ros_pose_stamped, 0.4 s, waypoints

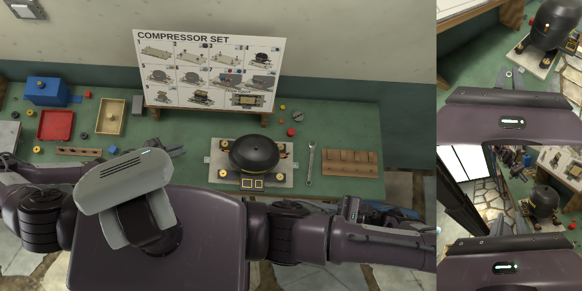R 175 -368 250, 19 90 -40, 98 -21 0, 24. L 389 42 100, 46 -71 -53, -84 -54 0, 12. Base. Camera -10 -103 1339, 32 2 -95, 5 -100 0
right_pose: {position: {x: 0.1748, y: -0.3680, z: 0.2503}, orientation: {x: -0.650, y: -0.528, z: -0.425, w: 0.344}}
right_gripper: {position: 0.0240}
left_pose: {position: {x: 0.3890, y: 0.0424, z: 0.0996}, orientation: {x: 0.768, y: -0.417, z: 0.426, w: 0.232}}
left_gripper: {position: 0.0124}
base: {forward: 0.0000, left: 0.0000, turn_left: 0.000}

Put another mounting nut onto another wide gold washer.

right_pose: {position: {x: 0.1749, y: -0.3681, z: 0.2502}, orientation: {x: -0.650, y: -0.528, z: -0.424, w: 0.344}}
left_pose: {position: {x: 0.4193, y: -0.0572, z: 0.0916}, orientation: {x: 0.732, y: -0.479, z: 0.406, w: 0.267}}
left_gripper: {position: 0.0096}
base: {forward: 0.0000, left: -0.0002, turn_left: 0.000}
